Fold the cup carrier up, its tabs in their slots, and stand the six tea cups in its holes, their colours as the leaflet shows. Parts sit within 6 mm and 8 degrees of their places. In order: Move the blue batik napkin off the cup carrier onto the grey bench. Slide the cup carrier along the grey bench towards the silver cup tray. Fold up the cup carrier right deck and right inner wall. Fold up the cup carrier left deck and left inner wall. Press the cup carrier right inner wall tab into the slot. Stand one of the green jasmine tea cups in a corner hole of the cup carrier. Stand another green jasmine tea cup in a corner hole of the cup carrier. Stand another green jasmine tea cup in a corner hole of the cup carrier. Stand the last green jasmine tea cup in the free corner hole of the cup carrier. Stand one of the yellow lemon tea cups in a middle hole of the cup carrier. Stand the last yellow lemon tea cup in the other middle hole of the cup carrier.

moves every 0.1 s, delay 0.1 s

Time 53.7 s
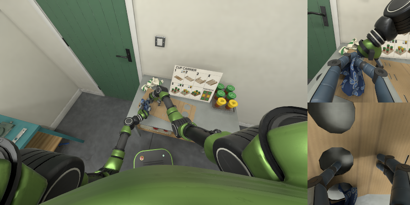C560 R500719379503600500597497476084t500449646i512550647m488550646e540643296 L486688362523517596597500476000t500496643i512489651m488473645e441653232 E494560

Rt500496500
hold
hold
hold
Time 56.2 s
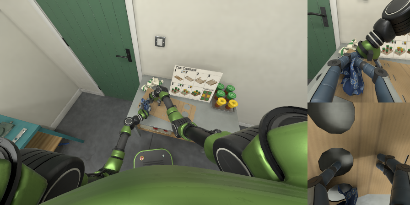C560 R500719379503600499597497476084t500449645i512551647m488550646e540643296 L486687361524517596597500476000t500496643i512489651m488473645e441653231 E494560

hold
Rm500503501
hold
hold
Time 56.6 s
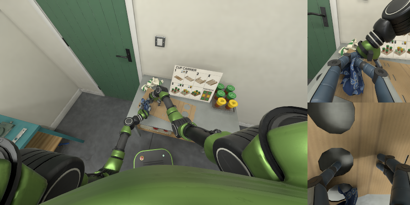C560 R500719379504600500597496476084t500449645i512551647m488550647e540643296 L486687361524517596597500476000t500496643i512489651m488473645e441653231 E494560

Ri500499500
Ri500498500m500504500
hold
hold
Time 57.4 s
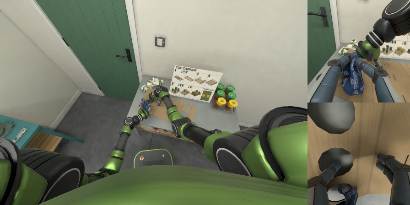C560 R500719379504600499597496477084t500449645i512551647m488550647e540643296 L486687361524517596597500476000t500496643i512489651m488473645e441653231 E494560

Ri500497500
hold
hold
hold
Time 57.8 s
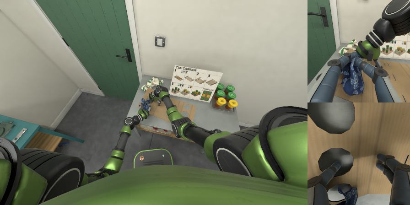C560 R500719379503600499597496477084t500449645i512551647m488550646e540643296 L486687361524517596597500476000t500496643i512489651m488473645e441653231 E494560

hold
hold
Rm500505500
hold
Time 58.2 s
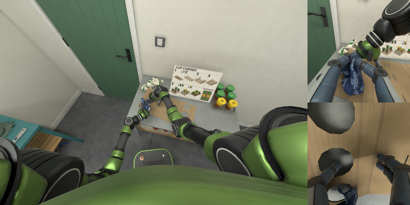C560 R500719379503600499597497477084t500449645i512550646m488550646e540643296 L486687361524517596597500476000t500496643i512489651m488473645e441653231 E494560

Ri500497500
hold
Rm500504501
hold
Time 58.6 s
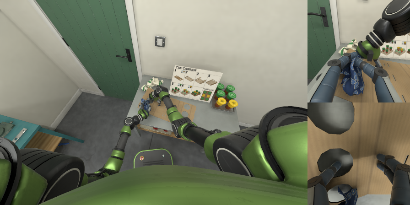C560 R500719379503600500597497477085t500449645i512550646m488551646e540643296 L486687361524517596597500476000t500496643i512489651m488473645e441653231 E494560

Ri500498501m500502501
hold
hold
hold
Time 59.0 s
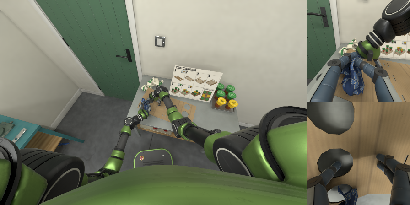C560 R500719379504600499597496477085t500449645i512549647m488552647e540643296 L486687361524517596597500476000t500496643i512489651m488473645e441653231 E494560

R502515497m500501501
Ri500499501
hold
hold
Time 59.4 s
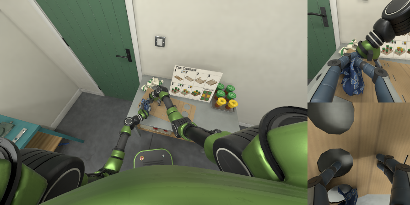C560 R500719379504600499597496477084t500449645i512549647m488551647e540643296 L486687361524517596597500476000t500496643i512489651m488473645e441653231 E494560

Rm500500501
Ri500500501m500499500
Ri500501500
hold
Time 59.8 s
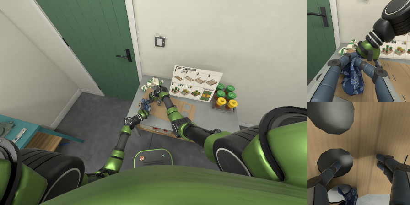C560 R500719379504600499597496477084t500449645i512549647m488551647e540643296 L486687361524517596597500476000t500496643i512489651m488473645e441653231 E494560

hold
Rm500499500
hold
Rm500498500
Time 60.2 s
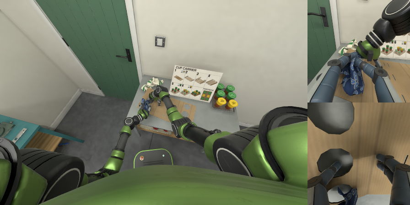C560 R500719379504600500597496477084t500449645i512549647m488551647e540643295 L486687361524517596597500476000t500496643i512489651m488473645e441653231 E494560

hold
Ri500502500
Rm500497500
hold
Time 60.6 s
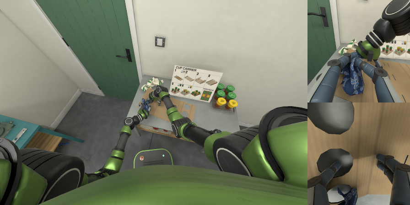C560 R500719379503600500597497477085t500449645i512549646m488551646e540643295 L486687361524517596597500476000t500496643i512489651m488473645e441653231 E494560

Rt500497501
hold
Ri500503501m500496501
hold
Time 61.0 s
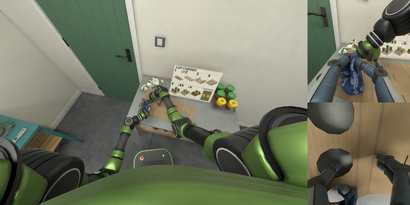C560 R500719379503600500597497477084t500449646i512549646m488551646e540643295 L486687361524517596597500476000t500496643i512489651m488473645e441653231 E494560

hold
hold
Ri500504501
Rm500495500
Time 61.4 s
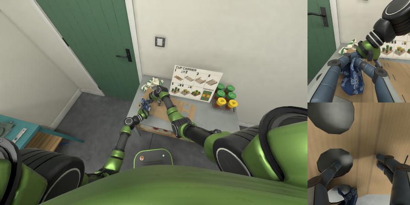C560 R500719379503600500597497477084t500449646i512549647m488551647e540643295 L486687361524517596597500476000t500496643i512489651m488473645e441653231 E494560

hold
hold
Ri500504500
Rt500496500m500498501
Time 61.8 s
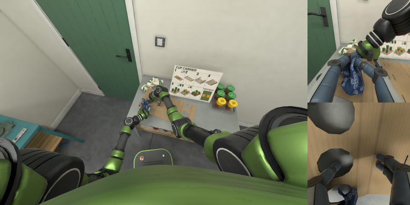C560 R500719379503600500597497477082t500449646i512549647m488548646e540643295 L486687361524517596597500476000t500496643i512489651m488473645e441653231 E494560

Ri500505500 L499500501503501506500
Rm500499501 L498501501508503517500
L497502501513504527500
Rm500500501 L497502501515504532500
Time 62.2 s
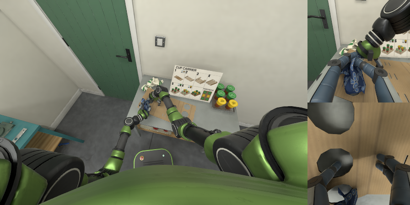C560 R500719379504600500597496477083t500449646i512551647m488548646e540643295 L486688361524516596597508475000t500496643i512489651m488473645e441653231 E494560

Ri500502500 L497501501516504534500
Rm500501501 L497500501516503535500
Ri500498500 L497500501516502535500
Ri500497500m500502501 L497498502516501535500
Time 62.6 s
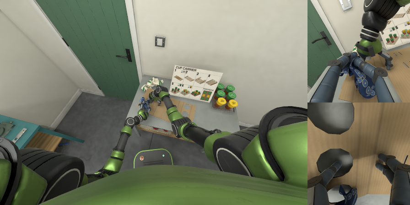C560 R500719379504600499597496477085t500449646i512553647m488548646e540643296 L485688361524507597584549476000t500497643i512488651m488474645e441653230 E494560

L497497502516501535500
Rm500503501 L496497502516500535500
Ri500498500m500504501 L496496501516499535500
Ri500498500m500505501 L496496501516498535500
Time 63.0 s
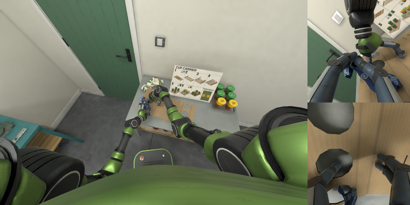C560 R500719379504600499597496477083t500449646i512551647m488547647e540643296 L484688361524499597556582487000t500497643i512488651m488475645e440652229 E494560

Rm500506501 L496495501515497535500
Ri500499500 L497493502514497535500
Rm500507501 L497492502513497536500
L497491502512496537500
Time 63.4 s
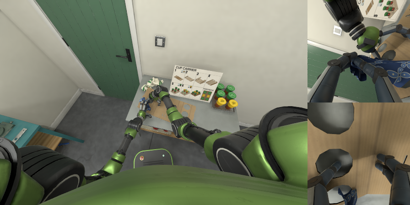C560 R500719379504600499597496477082t500449646i512550647m488547647e540643296 L483687361524492597512599506000t500497643i512488651m488476645e438652229 E494560

Rm500509500 L497490502511496537500
Rt500496500 L497488501511495537500
Rm500510500 L497487501510495537500
Rm500511500 L497487501510495537500
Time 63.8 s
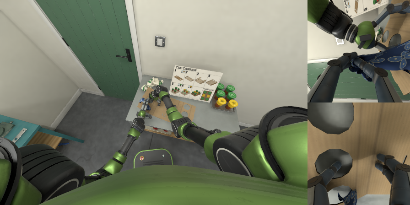C560 R500719379504600499597496476082t500449646i512550647m488546646e540643296 L482684361524490596474595516000t500497643i512488651m488476645e437652230 E494560

Rm500511500 L497487501510495538500
Ri500501500m500512501 L498485501511495538500
L498484501511495538500
Rm500513501 L498483501510495537500
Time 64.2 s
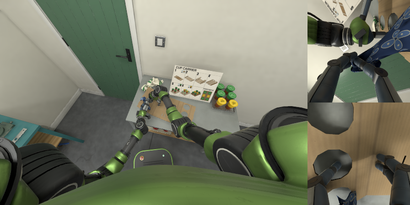C560 R500719379505600499597495476082t500449646i512549646m488547646e540642296 L482681361524490596435572524000t500497643i512488651m488476645e437653232 E494560

Rm500514501 L498483501510495537500
L498481501510495537500
Rm500515501 L498482501509496531500
Rm500516501 L498485501507497519500
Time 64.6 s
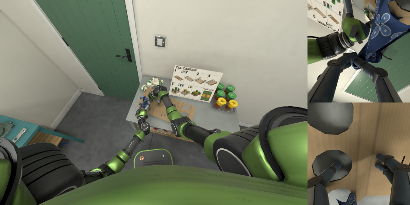C560 R500719379506600498597494475083t500448646i512549646m488547646e539642296 L482678361525491596410535526000t500497643i512488651m488476645e438653234 E494560

L498489501t500480486
Rm500517501
Rm500518500
Rt500498499
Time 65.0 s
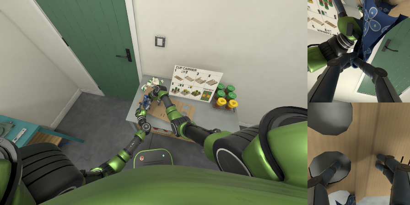C560 R500719379507600498597493475083t500448646i512550646m488547646e539642296 L482675361525490596405519526000t500496642i512487651m488476645e438653234 E494560

Rm500519500
Rm500520500
hold
Rm500521500
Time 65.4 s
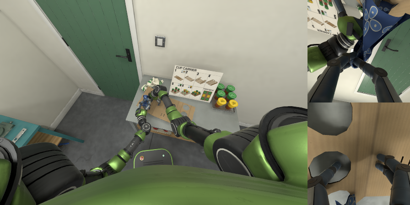C560 R500719379507600498597493475083t500448645i512550646m488548646e539642296 L482675361525490596405519526000t500495642i512487651m488476645e439653234 E494560

Rt500498500
Rm500519500
L500493499
Rt500499500m500516500 L503491497
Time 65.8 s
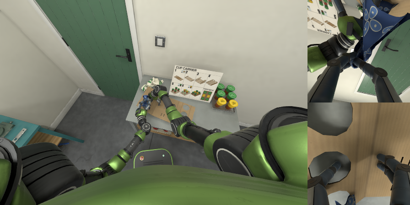C560 R500719379507600498597493475087t500448645i512550646m488554646e539642296 L482675361525490596405519526000t500495642i512487651m488476645e438653235 E494560

Rt500501500i500498500m500507500 L506490495
Rt500509500i500495502m500488501 L507489494
Rt500517500i500489502m500477501 L508489493
Rt500523499i500486502m500473501 L509488493
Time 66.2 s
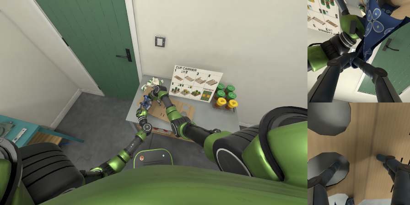C560 R500719379507600499597493475092t500448645i512548644m488565646e539642296 L484674360524490596405519526000t500495642i512487651m488476645e438653235 E494560

Rt500517499 L509488492
Rt500489500i500514502m500494501 L509490493
Rt500479501i500521503 L510492493
Rt500475501i500524502m500498502 L511492493
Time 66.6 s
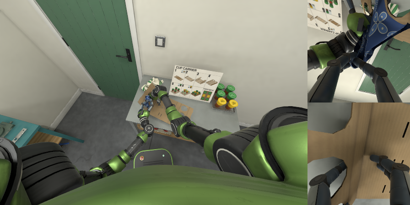C560 R501719379509600499597491476059t500466644i512534644m488551645e539642296 L488672357524489596405519526000t500495642i512487651m488476645e437653235 E494560

Rt500481499i500526502m500495502 L511492493
Rt500485499i500526501m500493502 L511491493
Ri500526501m500491502 L511491494
Rt500494499i500526500m500489502 L511490494
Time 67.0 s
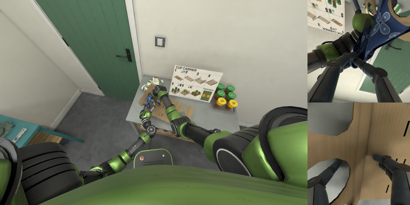C560 R500719379509600499597491475087t500444645i512542645m488556646e539642296 L492670355524489597405519526000t500495642i512487651m488476645e437653236 E494560

Rt500497499i500523499m500488502 L510492495
Rt500499499i500511499m500486503
Rt500501500i500490501m500485504 L503495498
Rt500503500i500484501m500484504
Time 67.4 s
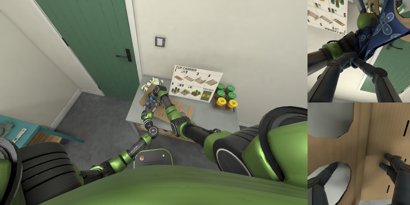C560 R501719379509600497596491475104t500441644i512567645m488556644e539642296 L495669353524489597405519525000t500495642i512488651m488476645e437653236 E494560

Rt500505501i500485501m500483504
Rt500506501m500482504
Rt500508502i500492501m500481505
Rt500509502i500491501m500480505
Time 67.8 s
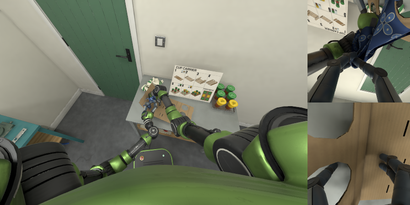C560 R501719379509600497596491475097t500441644i512555646m488555645e539642297 L495669353524489597405519525000t500495642i512488651m488476645e438653236 E494560

Rt500510502i500491501m500479505
Rt500511501i500492500m500479504
Rt500510501m500478503
Rt500510501
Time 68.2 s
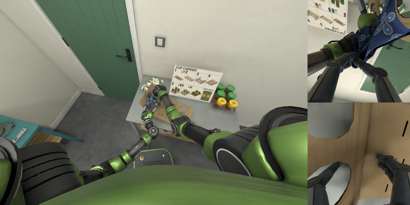C560 R501718379509600497596491475087t500447645i512548646m488554646e539642297 L495669353524489597405519525000t500495642i512488651m488476645e438653236 E494560

Rm500477502
Rt500508500
Ri500499501m500476502
Ri500500501m500476502
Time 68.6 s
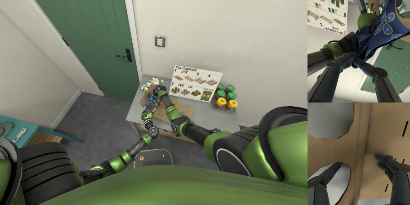C560 R501718379509600497597491475082t500451645i512547646m488553646e539642297 L495669353524489597405519525000t500495642i512488651m488476645e438653236 E494560

Ri500501501m500475502
Rt500503501
Ri500502501m500474502 L502496499501500503500
Rt500502501i500503501m500474501 L507496496502499508500
Ri500504500 L513497494504498514500
Rt500501500i500505500m500473500 L516498492505498516500
